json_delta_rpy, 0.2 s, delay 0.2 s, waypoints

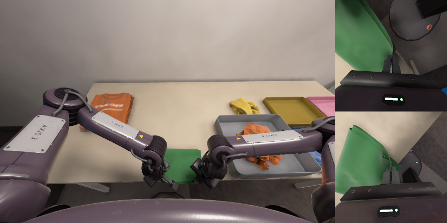R 262 -151 34, 7 3 -100, -74 -67 -7, 4. L 264 39 34, 7 -4 -100, -74 66 -8, 3. Base. Head 0 50. Camera 132 -2 678, 64 0 -77, 0 -100 0

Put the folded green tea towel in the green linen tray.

{"right": {"position": {"x": 9.4, "y": 3.4, "z": 0.2}, "rotation": {"roll": -0.1, "pitch": 0.0, "yaw": 0.1}, "grip": 0.01}, "left": {"position": {"x": 9.5, "y": 3.7, "z": -0.7}, "rotation": {"roll": 0.2, "pitch": -0.3, "yaw": 0.2}, "grip": 0.00}, "base": {"forward": -8.5, "left": -3.4, "turn_left": 0.0}, "head": {"pan": -0.5, "tilt": -0.1}}
